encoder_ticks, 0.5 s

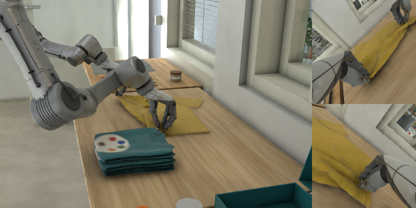R joints 19 27 -51 102 -1 -72 61, 576 -133 24, 0 0 -100, 100 -1 0, 1, tips 17 39 135, 25 57 136, 6 56 136, -11 58 132. L joints 5 43 -47 120 1 -58 49, 491 207 45, 9 -2 -100, -96 26 -9, 0, tips 17 -40 135, 25 -54 136, 8 -54 136, -11 -52 132. Torso joints 826. Base. Camera 210 -1319 532, 26 91 -33, 96 -27 1
2265,2352,1472,3211,2042,1226,2740,1,17,39,135,25,57,136,6,56,136,-11,58,132,2101,2539,1511,3412,2054,1393,2605,0,17,-40,135,25,-54,136,8,-54,136,-11,-52,132,826,0,0,2048

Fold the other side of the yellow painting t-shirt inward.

2262,2353,1471,3214,2040,1224,2740,1,18,50,132,24,49,133,7,49,134,-11,52,132,2101,2539,1511,3412,2055,1393,2605,0,20,-65,125,22,-41,130,6,-47,132,-11,-52,132,826,0,0,2048
